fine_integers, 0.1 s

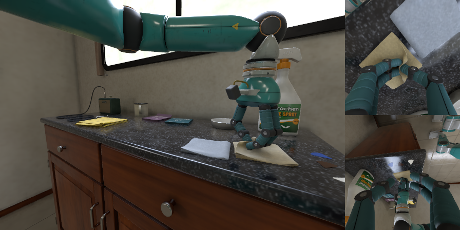R 489 -147 983, 7 47 -88, -100 9 -3, 32, tips 0 -25 146, 12 24 146, -12 24 146. L 521 64 835, 2 4 -100, 56 82 4, 0, tips 0 4 138, 12 -10 142, -12 -9 142. Head 33 8. Camera 170 51 943, 83 54 -14, 55 -84 0
48876,-14749,98271,-18420,20044,4299,3230,0,-2547,14564,1152,2393,14642,-1152,2394,14642,52110,6417,83535,9245,29897,671,0,0,390,13753,1151,-987,14176,-1152,-928,14186,5777,1387

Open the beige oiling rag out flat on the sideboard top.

48874,-14767,98292,-18417,20043,4295,3236,0,-2569,14604,1152,2412,14621,-1151,2413,14621,51922,6172,83535,9227,29842,775,0,0,-410,13553,1152,-49,13902,-1151,-28,13986,5776,1391
